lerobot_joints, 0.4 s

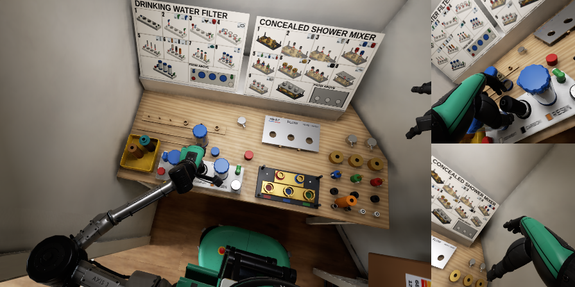R joints -31 138 48 94 94 -53 49, 585 -208 465, 21 0 -98, 98 0 21, 96, tips 15 -12 123, 21 106 124, 4 106 125, -13 107 122, -28 104 102. L joints 99 92 -115 132 45 -54 60, 401 316 141, -1 0 -100, -100 -7 1, 51, tips 14 -14 125, 24 -79 125, 6 -79 125, -10 -40 65, -22 -39 59. Torso joints 330. Base. Camera 204 191 1023, 30 9 -95, 25 -97 -1
{"right_j1.pos": -30.7, "right_j2.pos": 137.7, "right_j3.pos": 48.3, "right_j4.pos": 94.4, "right_j5.pos": 93.8, "right_j6.pos": -53.5, "right_j7.pos": 48.6, "right_grip.pos": 100, "right_thumb_x.pos": 15.0, "right_thumb_y.pos": -12.0, "right_thumb_z.pos": 123.1, "right_index_x.pos": 21.1, "right_index_y.pos": 105.7, "right_index_z.pos": 124.2, "right_middle_x.pos": 4.0, "right_middle_y.pos": 106.2, "right_middle_z.pos": 125.3, "right_ring_x.pos": -12.5, "right_ring_y.pos": 106.7, "right_ring_z.pos": 121.6, "right_little_x.pos": -28.2, "right_little_y.pos": 104.4, "right_little_z.pos": 102.2, "left_j1.pos": 98.9, "left_j2.pos": 91.7, "left_j3.pos": -114.9, "left_j4.pos": 132.0, "left_j5.pos": 45.4, "left_j6.pos": -53.7, "left_j7.pos": 59.7, "left_grip.pos": 53, "left_thumb_x.pos": 14.4, "left_thumb_y.pos": -13.6, "left_thumb_z.pos": 124.8, "left_index_x.pos": 23.5, "left_index_y.pos": -79.2, "left_index_z.pos": 125.5, "left_middle_x.pos": 6.2, "left_middle_y.pos": -79.4, "left_middle_z.pos": 125.4, "left_ring_x.pos": -10.2, "left_ring_y.pos": -40.2, "left_ring_z.pos": 65.5, "left_little_x.pos": -21.7, "left_little_y.pos": -38.8, "left_little_z.pos": 59.4, "t1.pos": 329.9, "forward.pos": 0.0, "left.pos": 0.0, "turn_left.pos": 0.0}

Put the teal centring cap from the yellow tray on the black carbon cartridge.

{"right_j1.pos": -30.7, "right_j2.pos": 137.8, "right_j3.pos": 48.4, "right_j4.pos": 94.3, "right_j5.pos": 93.8, "right_j6.pos": -53.5, "right_j7.pos": 48.6, "right_grip.pos": 100, "right_thumb_x.pos": 14.9, "right_thumb_y.pos": -11.9, "right_thumb_z.pos": 123.1, "right_index_x.pos": 21.1, "right_index_y.pos": 105.6, "right_index_z.pos": 124.3, "right_middle_x.pos": 3.9, "right_middle_y.pos": 106.2, "right_middle_z.pos": 125.3, "right_ring_x.pos": -12.6, "right_ring_y.pos": 106.7, "right_ring_z.pos": 121.6, "right_little_x.pos": -28.2, "right_little_y.pos": 104.3, "right_little_z.pos": 102.2, "left_j1.pos": 103.0, "left_j2.pos": 97.0, "left_j3.pos": -106.5, "left_j4.pos": 130.7, "left_j5.pos": 59.7, "left_j6.pos": -58.7, "left_j7.pos": 45.9, "left_grip.pos": 52, "left_thumb_x.pos": 15.4, "left_thumb_y.pos": -14.6, "left_thumb_z.pos": 124.8, "left_index_x.pos": 23.5, "left_index_y.pos": -79.4, "left_index_z.pos": 125.5, "left_middle_x.pos": 6.6, "left_middle_y.pos": -79.3, "left_middle_z.pos": 125.3, "left_ring_x.pos": -10.2, "left_ring_y.pos": -40.3, "left_ring_z.pos": 66.1, "left_little_x.pos": -21.5, "left_little_y.pos": -38.8, "left_little_z.pos": 59.6, "t1.pos": 329.9, "forward.pos": 0.1, "left.pos": 0.0, "turn_left.pos": 0.0}
